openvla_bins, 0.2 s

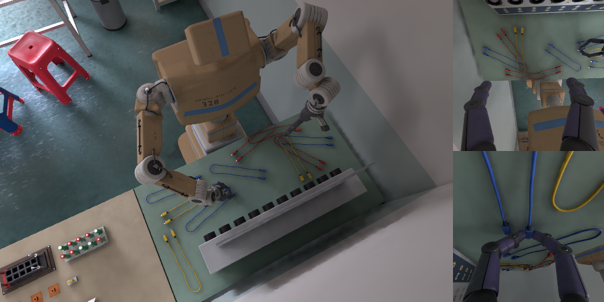R 4 185 1340, 37 -1 93, -66 -71 25, 6, tips 0 -12 145, 0 11 146. L 293 -97 1047, -1 34 94, -89 42 -16, 126, tips 0 75 146, 0 -74 147. Base. Camera 2144, 1 -35 -94

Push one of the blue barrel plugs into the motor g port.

128 122 112 128 128 128 0 128 128 128 128 128 128 128 128 128 128 128 128 255 128 128 128 128 128 128 128 128 128
